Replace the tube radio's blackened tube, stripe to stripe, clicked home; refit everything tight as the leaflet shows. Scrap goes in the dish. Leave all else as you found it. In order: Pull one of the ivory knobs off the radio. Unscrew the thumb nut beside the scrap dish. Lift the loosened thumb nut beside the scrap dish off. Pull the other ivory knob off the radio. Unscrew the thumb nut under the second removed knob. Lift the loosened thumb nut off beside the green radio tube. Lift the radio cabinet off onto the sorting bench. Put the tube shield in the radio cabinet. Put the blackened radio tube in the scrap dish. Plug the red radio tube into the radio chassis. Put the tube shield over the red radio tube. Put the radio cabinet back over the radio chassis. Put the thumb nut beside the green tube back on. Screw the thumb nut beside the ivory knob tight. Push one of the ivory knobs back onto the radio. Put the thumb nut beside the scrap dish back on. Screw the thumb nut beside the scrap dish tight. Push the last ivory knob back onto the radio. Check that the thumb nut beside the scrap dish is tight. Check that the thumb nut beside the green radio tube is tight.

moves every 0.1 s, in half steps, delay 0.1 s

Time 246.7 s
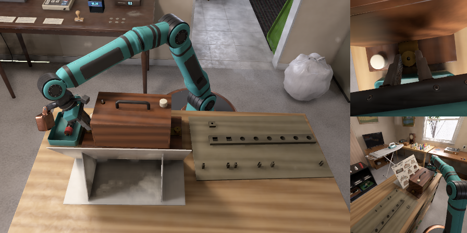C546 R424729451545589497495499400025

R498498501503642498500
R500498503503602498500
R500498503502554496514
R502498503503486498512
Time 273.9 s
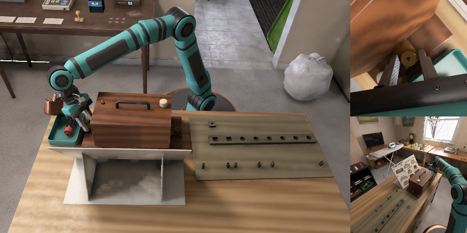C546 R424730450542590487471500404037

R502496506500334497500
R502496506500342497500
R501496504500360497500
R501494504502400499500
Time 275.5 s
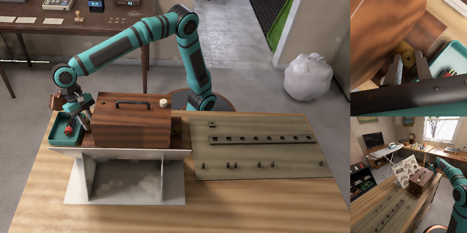C546 R424730450533589469432499427034

hold
hold
R502496503
hold
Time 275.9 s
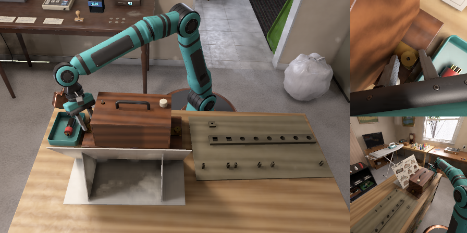C546 R423730450532589468429500430038

hold
R502498503500460500503
R502498503500420500500
R502500503500378500496
R502500503500352500500
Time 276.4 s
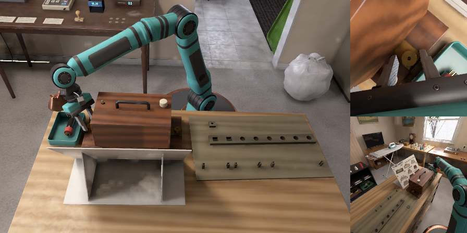C546 R424730450540589479453500412037

R502496506500340500500
R502496506500334500500
R502496506502342499500
R501496504500360497500
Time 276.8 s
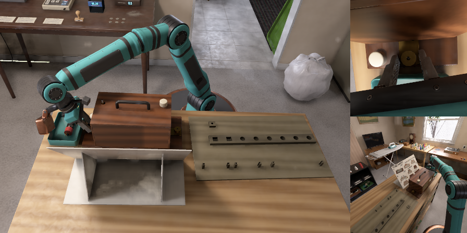C546 R424730451542590515534500406038

R501494504502400496500
R501494504500450497482
R502496503502516499500
R502496503500576500500
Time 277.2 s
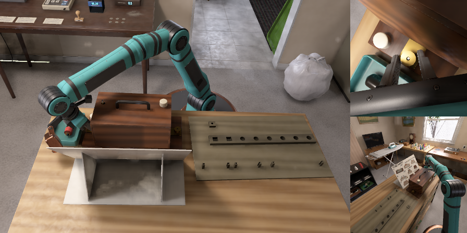C546 R424730451533589531568500427027

R503498500500622500500
R503498500500650500500
R502498499500662500492
R502498499502666499500
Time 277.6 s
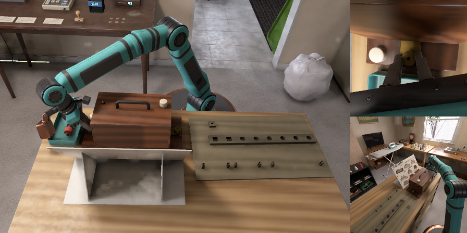C546 R424730451545589507517499401026

R502496499502658499500
R500496500502642499500
R500496500500602497500
R501496502500552497514
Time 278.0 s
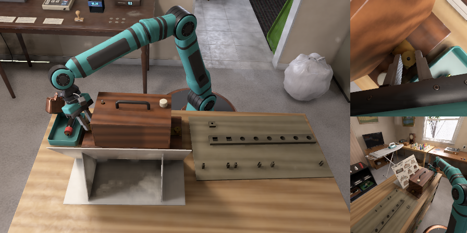C546 R424730450534589470436499424025

R502496503500484497512
R502496503502426499500
R504498505500378500500
R502498506500352500500
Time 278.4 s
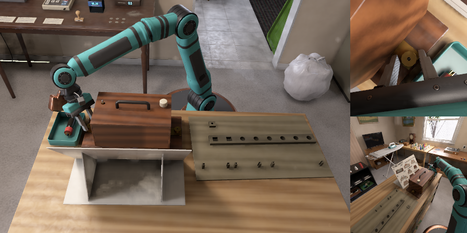C546 R424730450537589475445500416037

R503496508502338499500
R502496506502336499500
R502496506502342499500
R501496504500360497500
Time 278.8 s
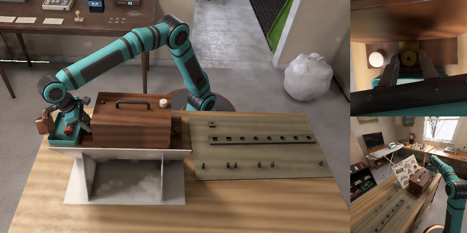C546 R424730451542590515534500406037

R501494504500400497500
R500496503502448499482
R501496502502516499500
R501498502500576500500
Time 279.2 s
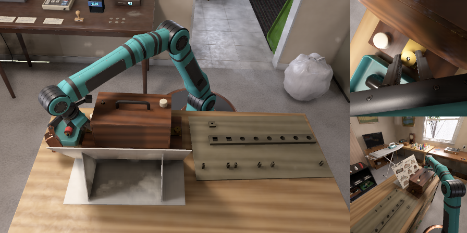C546 R424730451533589531569500427026

R503498500500622500500
R503498500500650500500
R502498499500662500492
R502496499502666499500
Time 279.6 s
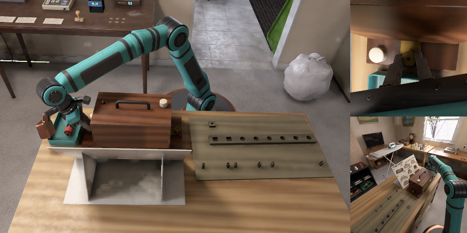C546 R424730451544589507517499401026

R500496500502656499500
R500496500500636497500
R500496500500596497500
R501496502500556497515
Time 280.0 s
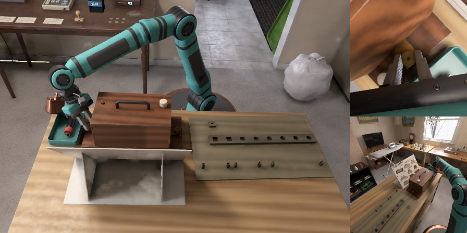C546 R424730450536589473442499419025

R501496502500526497513
hold
hold
R502496503500500500500
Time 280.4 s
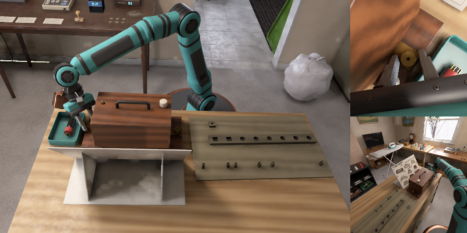C546 R423730450532589468429500430038

hold
hold
R502498503500464500500
R502498503500428500500
R502498503500396500500
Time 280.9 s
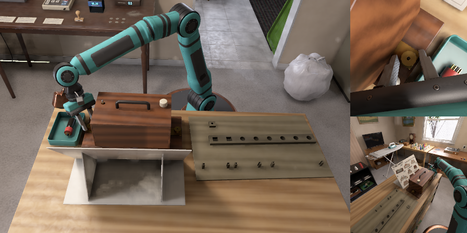C546 R424730450533589469431500428038

R502498503500384500500
R502496503499392498500
R502496503499410498481
R502496503500440497500
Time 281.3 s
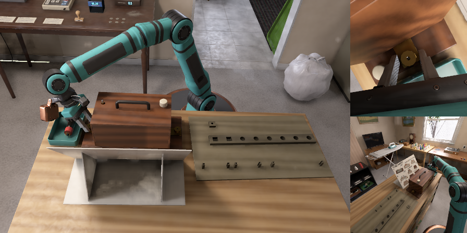C546 R424730450544589490478500402038

hold
R501496502500486500500
R501496502500500500500
R501496502500528500492
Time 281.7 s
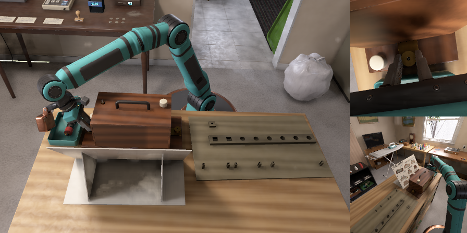C546 R424730451545589502505500400026

R501496502500558500500
R500496500500586500500
R500496500500602500500
R500496500500604500500
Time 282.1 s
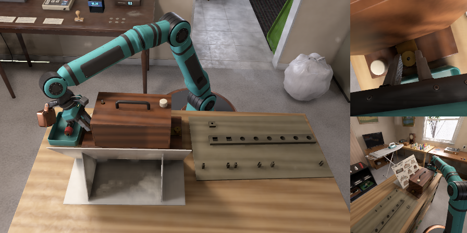C546 R424730450544589489477500403025

R500496500500596500500
R500496500500574500500
R501496502500550500500
hold
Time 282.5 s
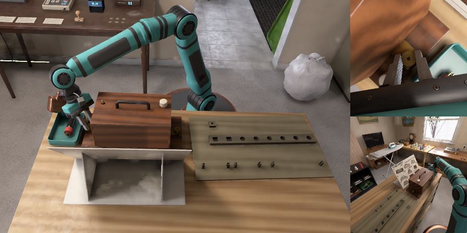C546 R424730450535589471436500423026

R501496502500516500514
R501496502500510500513
hold
hold
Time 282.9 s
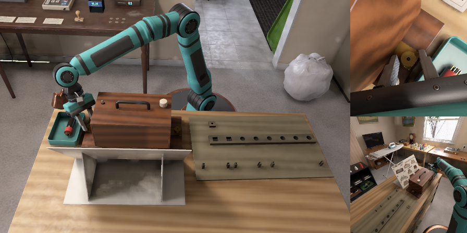C546 R424730450532589468430500429039

hold
hold
R502498503500464500500
R502498503500428500500
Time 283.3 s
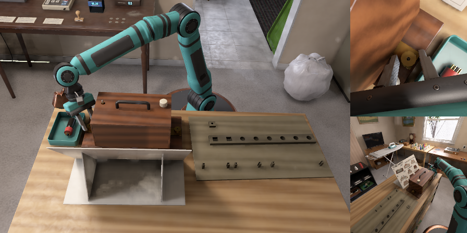C546 R424730450532589468429500430039

R502498503500396500500
R501498504500384500500
R502496506500392500500
R502496506502410499481
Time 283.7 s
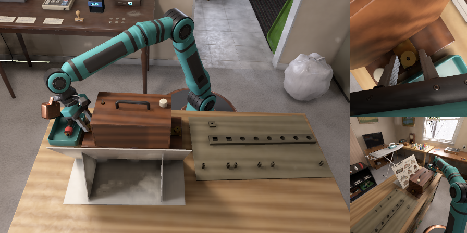C546 R424730450543589487471500404039

R502496503502440499500
hold
R501496502499486498500
R501496502499500498500
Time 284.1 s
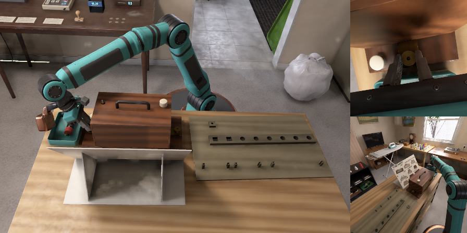C546 R424730451545589502504500400026

R501496502500526500492
R503496500500556500500
R502496499500588500500
R502496499500606500500
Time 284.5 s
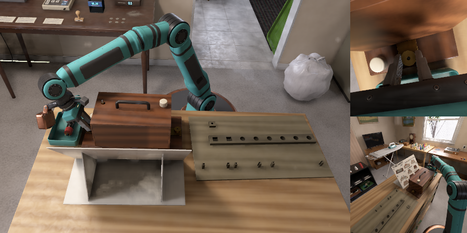C546 R424730450545589496491500400026

R500496500500608500500
R500496500501600502490
R500496500503576500490
R500496503502550499500
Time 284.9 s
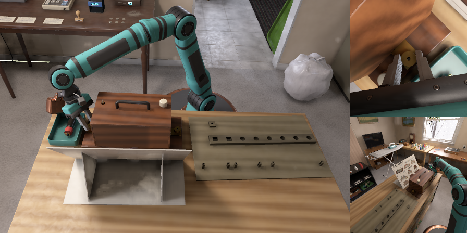C546 R424730450535589471438499422027

R500496503502526499500
R500496503500512500515
R501494502498504501512
hold
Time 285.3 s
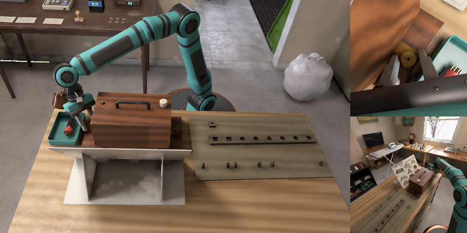C546 R423730450532589468429500430040

R502496503
hold
hold
hold
R502470503
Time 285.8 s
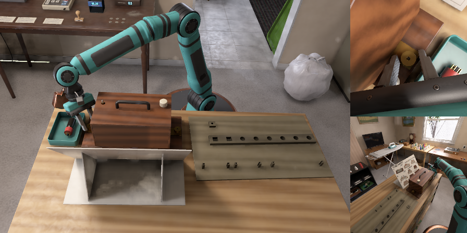C546 R423730450532589467429500430038

R503448510500496500505
R505442536502472503500
R505454566505446506505
R503474585506430508500
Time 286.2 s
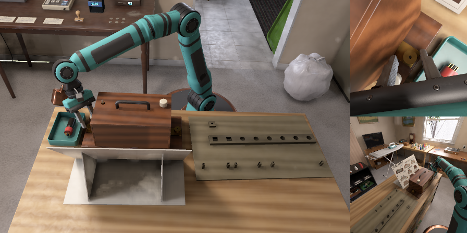C546 R424725451532589468431500428043

R503488585505430506500
R502494563504448505500
R501496539
hold
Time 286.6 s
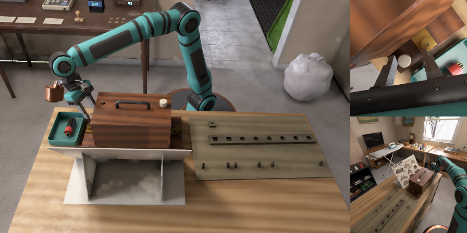C546 R424722464538591484461499408047

hold
hold
R502498503
hold
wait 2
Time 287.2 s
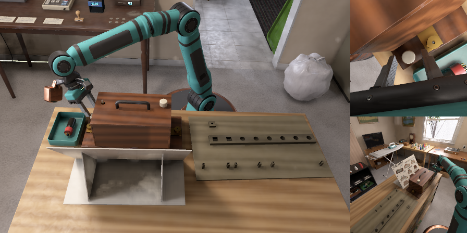C546 R424722465538591485464500407047

R502498503
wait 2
R502516503500500500503
R502534506500500500497
R502548506
R502550509
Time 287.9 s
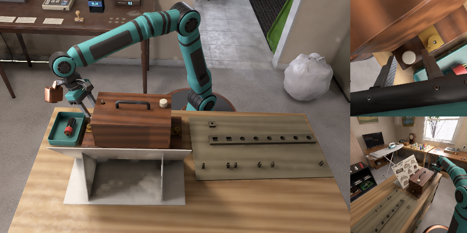C546 R424725465538591486464500407044

R502538506
hold
R502508503
R502500503500500500460
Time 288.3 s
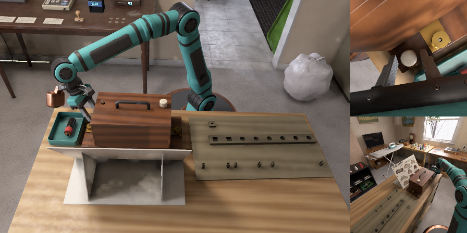C546 R424731466538591486464500407044

R502496503500500500460
R501496502500500500460
R501496502500500500490
R501498502500500500490
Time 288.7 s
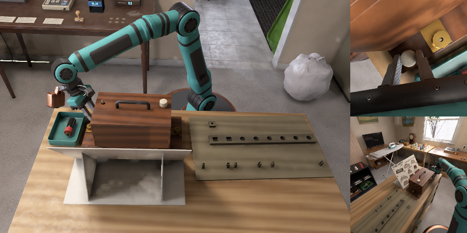C546 R424731466538591486464500407029

R501498502500500500490
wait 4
R502468503
R502438503
R502396503
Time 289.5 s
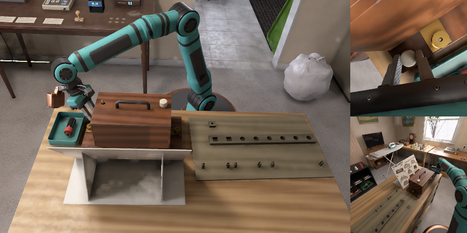C546 R424728466538591486464500407029

R502368503
R501350502
R504342499
R516348485
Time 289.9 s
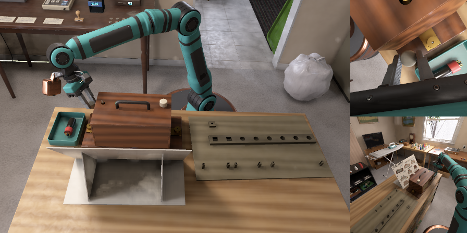C546 R424708466538592486464500407029

R530364470
R542400456
R547440453
R537470463
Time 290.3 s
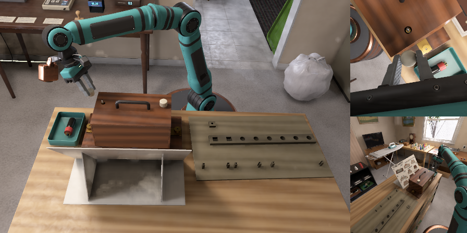C546 R429691461538592486464500407029

hold
hold
hold
hold
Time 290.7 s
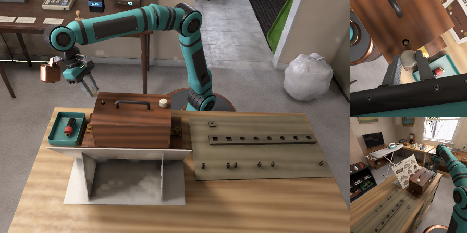C546 R431690458538591486464500407029

R525504497
R542510493
R553514491
R547514493
R529518496
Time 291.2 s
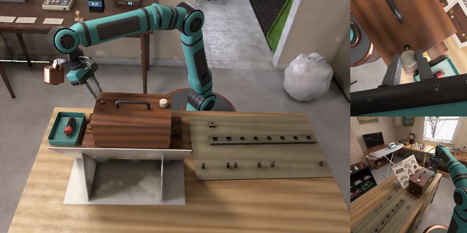C546 R436691457538591486464500407029

R516522498
R508524501
R504522502
R502520503
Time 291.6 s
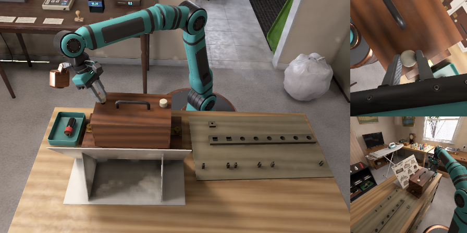C546 R439695456538591486464500407029

R501516502
R501510502
hold
hold
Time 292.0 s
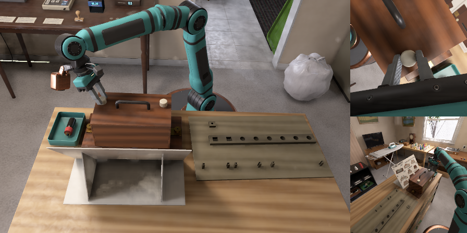C546 R439697456538591485464500407029

R502500503
R502496503
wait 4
R502498503500500500518
hold
hold
hold
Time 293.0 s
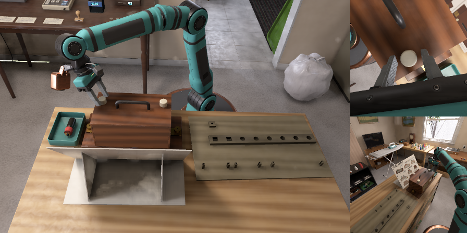C546 R439697456538591485464500407047

R501498502
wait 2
R501476502
R501452504500500500510
R492422513
R481404524500500500522
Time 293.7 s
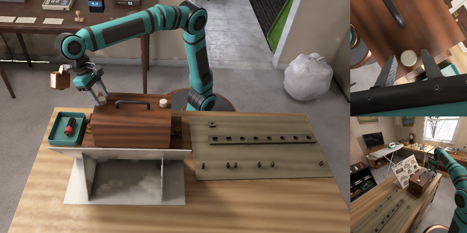C546 R439694456538591485464500407057

R465396536498500501500
R453400545498500504508
R453416545496500505500
R463436537495500506500
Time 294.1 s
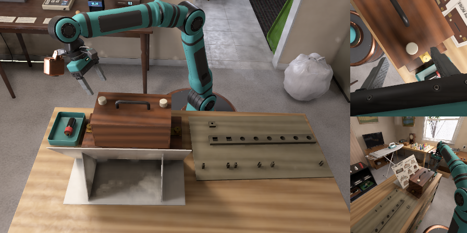C546 R435681460537592485464499407080

R476458525
hold
hold
hold
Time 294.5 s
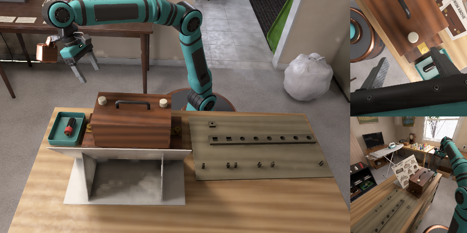C546 R430673464535592483464496407080

hold
R490514490500496500488
R477534475499490498466
R462568456502484496500
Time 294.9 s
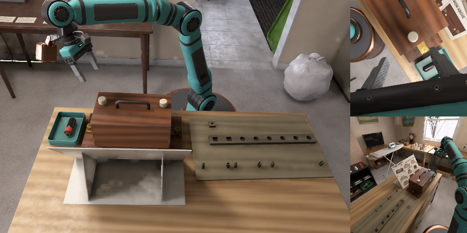C546 R429674464535592483465496406058

R454596445502478493500
R463618447504474492500
R476630458503472490500
R494638472504470492500
